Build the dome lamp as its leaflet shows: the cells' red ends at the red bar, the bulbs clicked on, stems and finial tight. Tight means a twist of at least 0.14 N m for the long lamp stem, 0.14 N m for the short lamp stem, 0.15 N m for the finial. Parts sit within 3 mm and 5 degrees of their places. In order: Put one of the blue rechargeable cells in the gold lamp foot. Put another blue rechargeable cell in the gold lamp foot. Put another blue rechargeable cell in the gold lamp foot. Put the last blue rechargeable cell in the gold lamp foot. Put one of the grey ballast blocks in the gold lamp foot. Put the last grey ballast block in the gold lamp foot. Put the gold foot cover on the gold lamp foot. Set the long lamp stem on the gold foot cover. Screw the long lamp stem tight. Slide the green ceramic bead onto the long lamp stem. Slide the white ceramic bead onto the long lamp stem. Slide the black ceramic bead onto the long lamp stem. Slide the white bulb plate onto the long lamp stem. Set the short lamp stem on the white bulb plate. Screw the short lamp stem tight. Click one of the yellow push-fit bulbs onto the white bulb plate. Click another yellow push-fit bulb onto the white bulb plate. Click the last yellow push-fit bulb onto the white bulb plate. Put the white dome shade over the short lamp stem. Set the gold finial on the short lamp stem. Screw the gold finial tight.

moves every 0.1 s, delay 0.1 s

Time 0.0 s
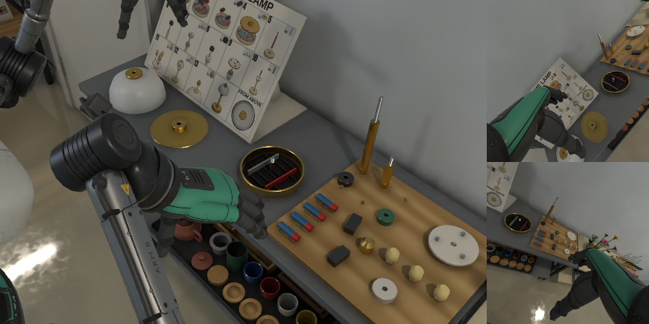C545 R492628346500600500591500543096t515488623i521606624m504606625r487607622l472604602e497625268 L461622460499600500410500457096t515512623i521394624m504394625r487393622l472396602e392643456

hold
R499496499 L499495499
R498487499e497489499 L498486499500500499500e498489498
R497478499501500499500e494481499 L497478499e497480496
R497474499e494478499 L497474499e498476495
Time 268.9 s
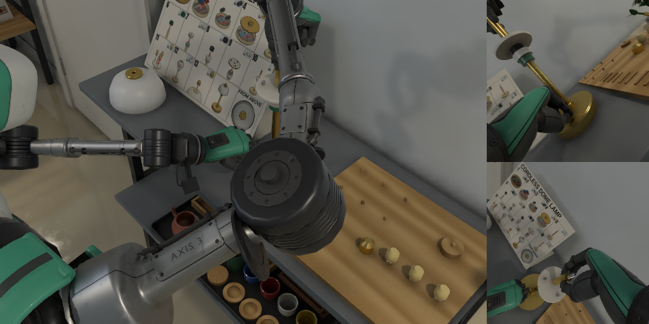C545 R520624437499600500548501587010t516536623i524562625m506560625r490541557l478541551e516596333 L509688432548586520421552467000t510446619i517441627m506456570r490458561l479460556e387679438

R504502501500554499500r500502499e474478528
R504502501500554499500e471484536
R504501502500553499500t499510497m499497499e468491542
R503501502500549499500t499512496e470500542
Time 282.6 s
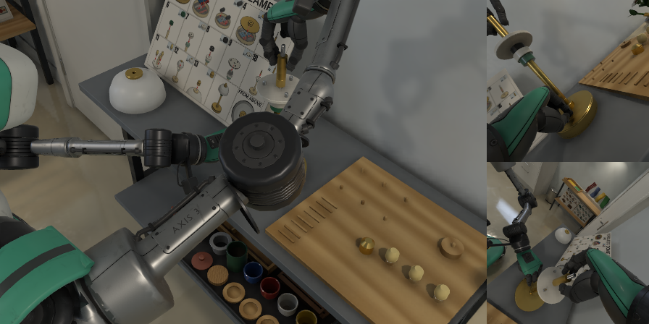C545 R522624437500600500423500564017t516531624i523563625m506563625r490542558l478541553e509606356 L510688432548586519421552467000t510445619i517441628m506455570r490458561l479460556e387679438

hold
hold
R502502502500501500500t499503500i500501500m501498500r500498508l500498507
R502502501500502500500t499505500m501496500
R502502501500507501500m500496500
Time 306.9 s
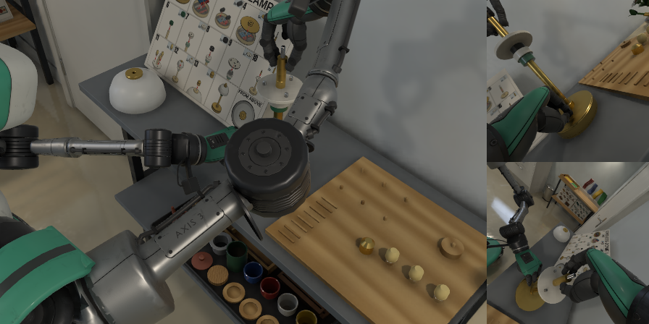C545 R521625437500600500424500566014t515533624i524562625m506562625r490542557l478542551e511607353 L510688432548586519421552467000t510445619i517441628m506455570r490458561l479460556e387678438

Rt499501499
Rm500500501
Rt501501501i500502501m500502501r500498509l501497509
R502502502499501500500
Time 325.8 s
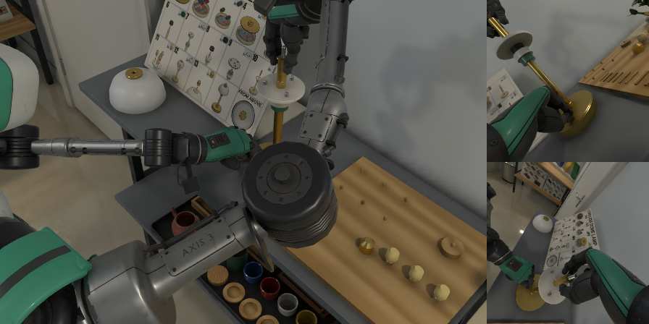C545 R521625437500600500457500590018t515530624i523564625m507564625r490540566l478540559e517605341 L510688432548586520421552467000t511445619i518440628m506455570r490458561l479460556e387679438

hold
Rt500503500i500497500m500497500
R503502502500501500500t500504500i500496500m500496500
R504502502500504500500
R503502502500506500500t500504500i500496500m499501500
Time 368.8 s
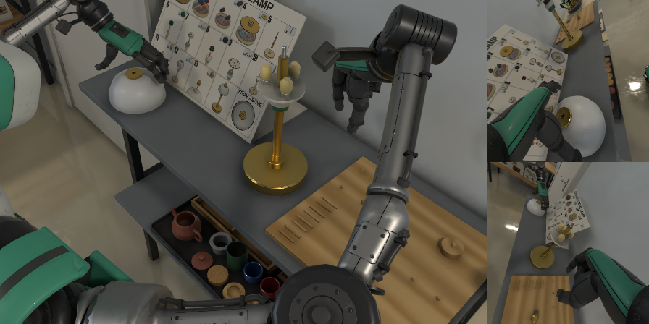C545 R543624399500600501478500597024t515520624i515574626m506543574r490541566l478539559e524611307 L436681501500600500404500529096t515536606i521370607m504370608r488370605l470377586e357653455

L502506502
L501510503
L501514502
L501515501
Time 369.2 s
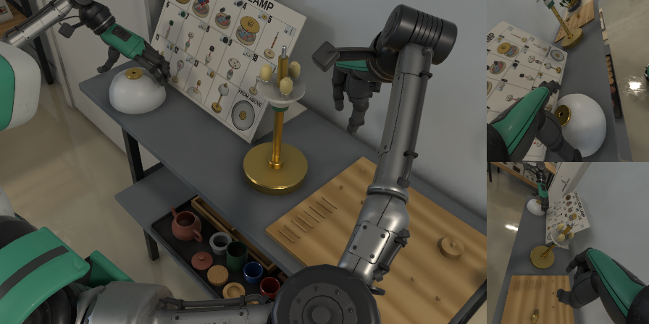C545 R543624399500600500478500597024t515520624i515574626m506543574r490541566l478539559e524611307 L436684502500600500404500529096t515536606i521370607m504370608r488370605l470377586e358654455

L500516501
L500515500
L500511500
L500507500
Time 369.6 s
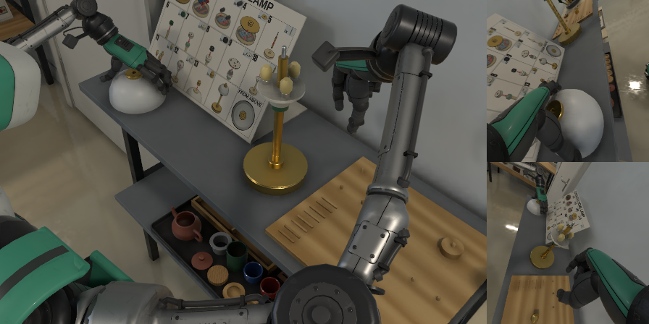C545 R543624399500600500478500597024t515520624i515574626m506543574r490541566l478539559e524611307 L437691503500600500404500529096t515537606i521370607m504370608r488370605l470377586e358656454

hold
hold
hold
Lt500497503i500503503m500503503r500502502l501504504
Lt500500501i500505505m500505505r500505504l502506506
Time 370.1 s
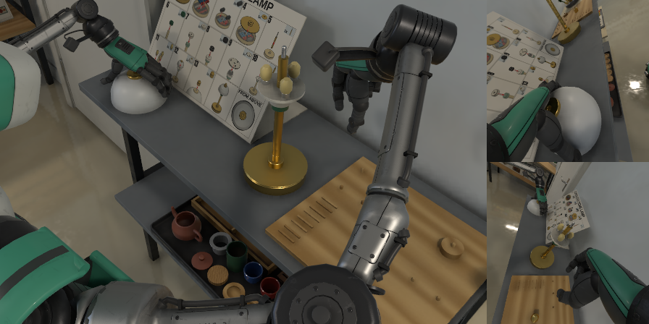C545 R543624399500600500478500597024t515520624i515574626m506543574r490541566l478539559e524611307 L437692502500600500404500530096t515536606i521371607m504370609r488370605l470378588e358657454

Lm500506504r500505504l501505506
Lt500501499i500505504m500506504r500505504l500506505
Li500501500m500506504r500504504l500505504
Lt500497501i500501500m500501500r500505505l500498499
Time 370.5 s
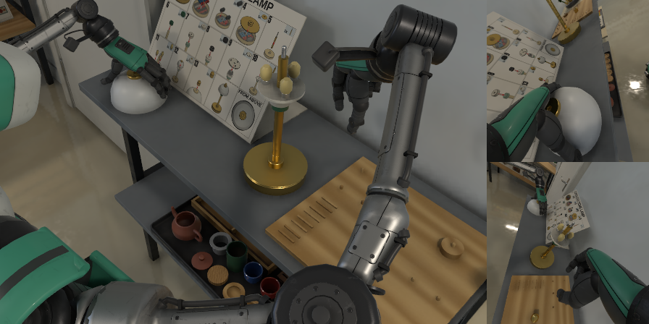C545 R543624399500600500478500597024t515520624i515574626m506543574r490541566l478539559e524611307 L437692502500600500404500530096t515537607i521376612m504376614r488376610l472388596e358657454

L499501500t499492506i500503502m500501500
L499501500t499486509i500507504m500502500
Lt499486508i500509504m500504501
Lt500488507i500510505m500507503r500505502l500501501
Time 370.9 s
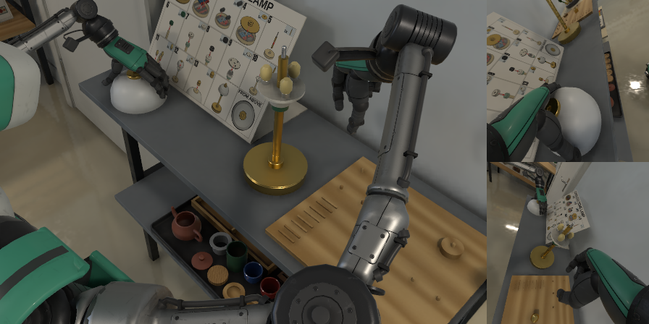C545 R543623399500600501478499597024t515520624i515574626m506543574r490541566l478539559e524611307 L437692502500600500404500529096t515531611i521376612m504375613r488378613l472384593e358657454

Li499511505m501508503r500507503
Lt500491505
hold
Lt499493504
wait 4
Lt498494503i499510505
hold
hold
L499498500t499495502r501505502
L500493500
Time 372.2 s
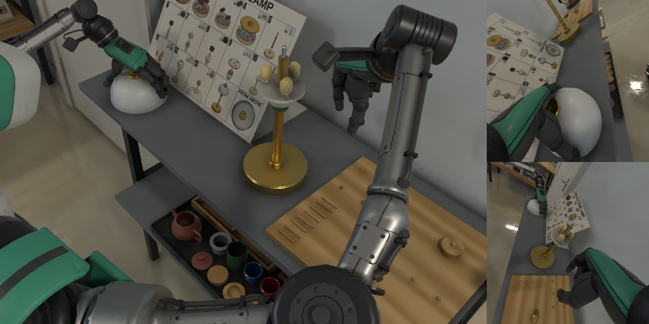C545 R543624399500600501478499597024t515520624i515574626m506543574r490541566l478539559e524611307 L437692502501600500404501530096t515530612i521378613m504377614r488381614l472385594e358657453

L503483497501499500500e499492503
L508473493501498500500e499490503
L514466488500496500500t500493504i498508504e503491504
L521464482499495500500e506492504
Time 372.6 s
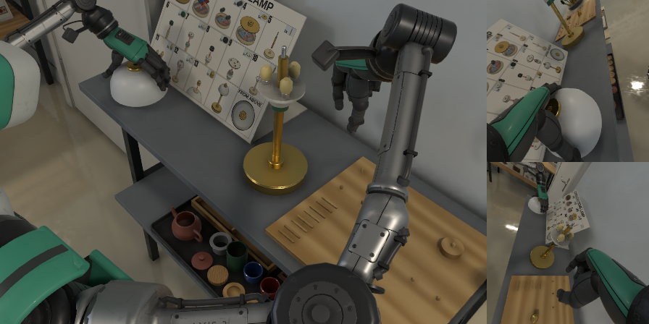C545 R543623400500600500478500597024t515520624i515574626m506543574r490541566l478539559e523610307 L439684501500600501404500527096t515532610i521379614m504378614r488381614l472385594e357654454

L527463478500493500500
L530464475500492500500
L531465474500492500500
L531465475500492500500
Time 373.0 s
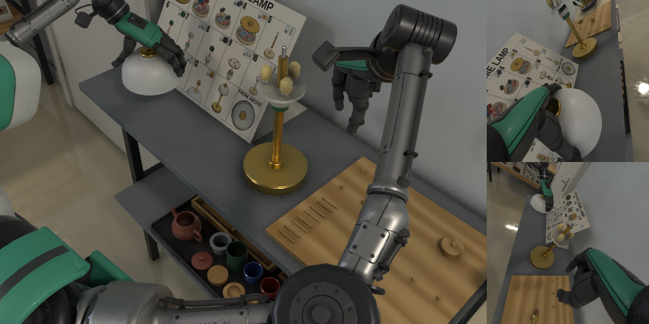C545 R543624400500600500478500597024t515520624i515574626m506543574r490541566l478539559e524611307 L451668491500600500401500517096t515532610i521379614m504378614r488381615l472385594e361651456

L531464475500492499500
L531464474499492499500
L530465474499492500500
L530465474500492500500
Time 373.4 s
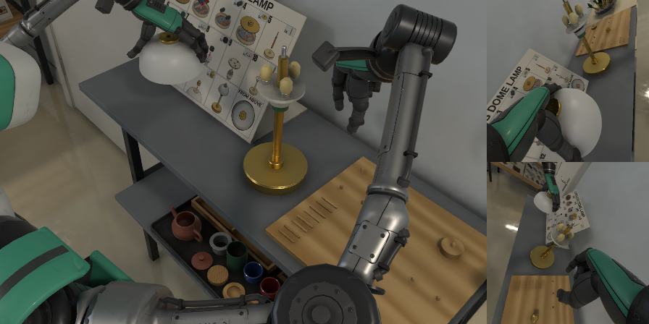C545 R543624400500600500478500597024t515520624i515574626m506543574r490541566l478539559e524611307 L465653480500600500400500504096t515532610i521379614m504378615r488381615l472385594e371646458

L531465475500492499500
L531464475500492499500t499494503i499507503r500505502
L530465475500492500500
L530465475500492500500
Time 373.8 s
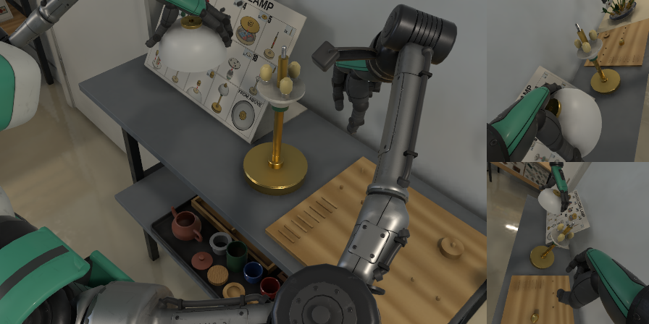C545 R543624400500600500478500597024t515520624i515574626m506543574r490541566l478539559e524611307 L480635468500600500401500490096t515533609i521379614m504378615r488382615l472385594e388636456

L531465474500492500500
L531464474501492499500e531469487
L530464474501492499500
R499499500 L530465475500492500500
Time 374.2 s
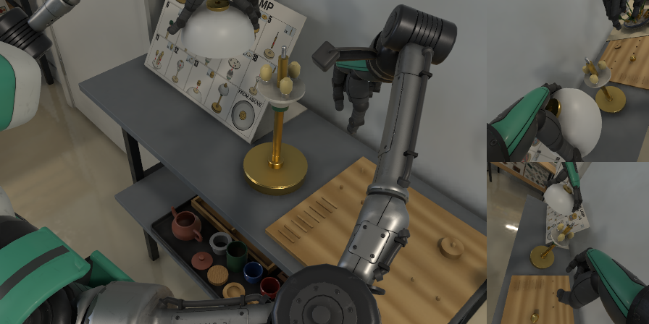C545 R543624399500600500478500597024t515520624i515574626m506543574r490541566l478539559e524611307 L494620457500600500403500477096t515533609i521379614m504378615r488382615l472385594e402623451

L531468474500491500500
L532472473500491499500
L534480471500491499500
Re500500499 L536488470501491499500e524471464
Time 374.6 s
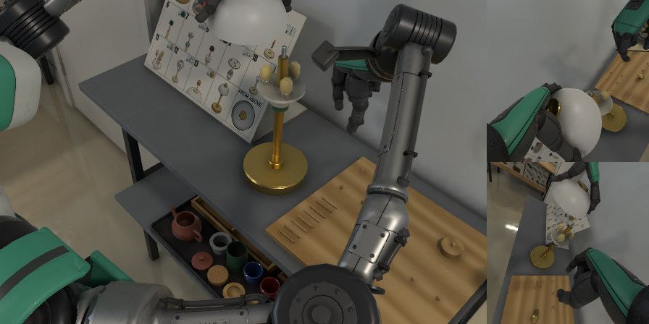C545 R543623400500600500478500597024t515520624i515574626m506543574r490541566l478539559e524611307 L506609447500600499406500466096t515533609i521379614m504378615r488382615l472385594e413612441

L532497473501491499500e518474469
L525503479500493499500t500493504i498506503r501506503e514482475
L516506488500496499500e509492485
L508504494500498499500e503496494
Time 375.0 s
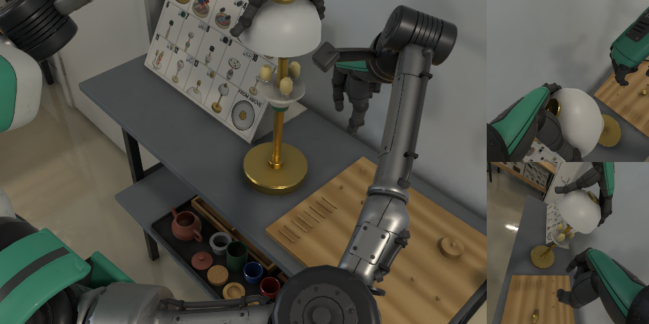C545 R543623399500600501478499597024t515520624i515574626m506543574r490541566l478539559e524611307 L519609436500600500410500455096t515533609i521379614m504378615r488382615l472385594e422602427

Lr501504502e500500500
L501500500
hold
hold
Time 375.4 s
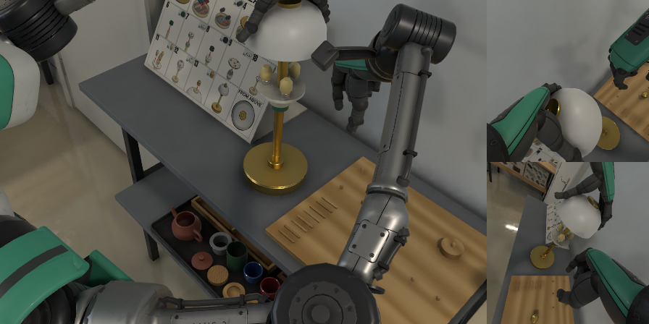C545 R543624400500600500478500597024t515520624i515574626m506543574r490541566l478539559e523610307 L520610435500600500411500454096t516533609i521379614m504378615r488382615l472385594e423601425

hold
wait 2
Rt500499500i500502500 Lt498492505r501503501
Rt500493501i501510501m499501511
Rt499481501i502520501m498513533
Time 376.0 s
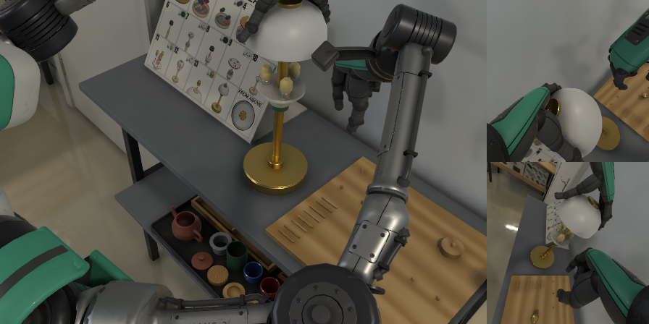C545 R543623400500600500478500597025t515519624i515575626m506544574r490541566l478539559e523610307 L520610435500600500411500454096t515533610i521379614m504378615r488381615l472385594e423601426

Rt500473500i505524500m498539547 L499499500
Rt500475498i505519499m500559539 Li499506502r501505502
Ri507513497m502545518
Rm502526502
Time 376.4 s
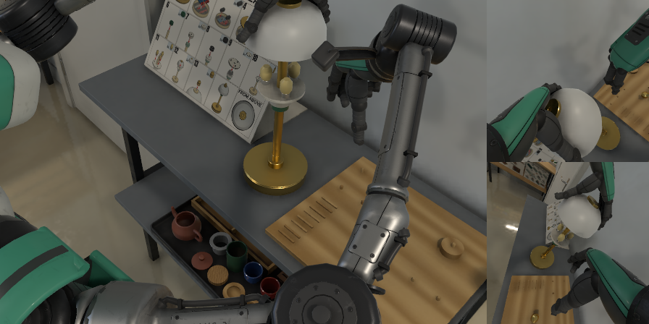C545 R543624400500600500478500597094t515490624i521602626m505595626r490541566l478539559e523610307 L520610435500600500411500454096t515532610i521379614m504378615r488381615l472385594e423601426

Rm501511499
hold
R500502499t500505502i500497500m500491501 L499502500
R502505498t500511501i500492499m500487500 L499506500
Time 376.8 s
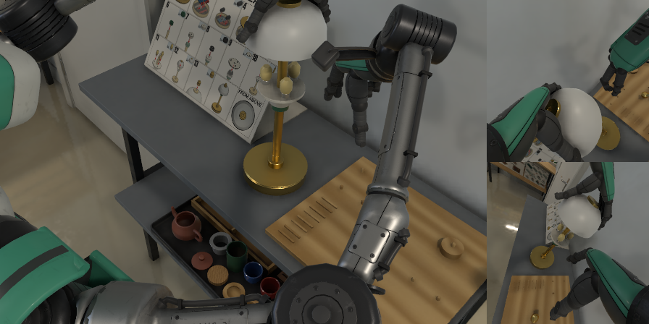C545 R543624399500600500478500597096t515488623i524600626m506604625r490541566l478539559e524611307 L520610435500600500411500454096t515532610i521379613m504378615r488381615l472385594e423601426

R504512497500501500500t500511501i500492499m500488500 L499513500t500494503m500506502e494504510
R506520495500502500500t500512501m500490500 L499521499e492505514
R508527493500502500500t500508500i500494499m500488500 L499525500e490505515
R511532491500502500500i500489500m500488500 L500527500e493507513
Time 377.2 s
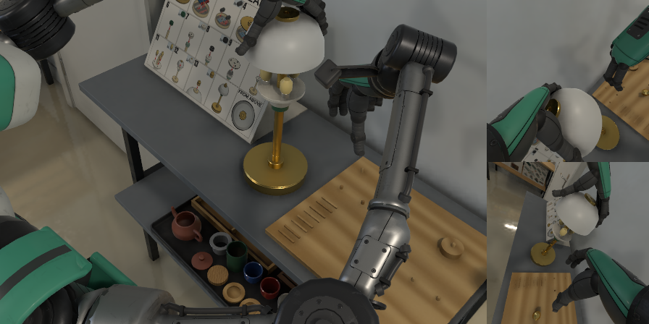C545 R545630398500600500480500598074t515502627i523592625m506589625r490541566l478539559e524613305 L520618435500600500411500454096t515533609i521379613m504378615r488382615l472385594e420603430

R512537490500502500500t500502498i500487500m500488500 L499523500
R512539490500502500500t500507499i500487500m500495500 L499517500
R512538490500503500500t500511500i500495500m500495500 L500508500500499500500
R512539490500503500500t500512500i500495500
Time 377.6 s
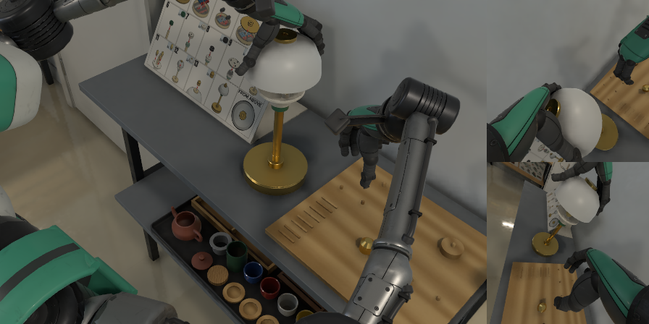C545 R551647394500600500483500599054t515508624i523577625m506577625r490541566l478539559e524619299 L520627436500600500411500454096t516533609i521379613m503378615r488382615l472385594e418607435

R512539490t500501500i500499500
R512538490501502500500t500504500i500495500m500496499r500500499l501500499e498508490
R512538490500503500500t500503500i500499500m500499500r500499500l501500500e498506492
R512537490500503500500i500499500m500499500
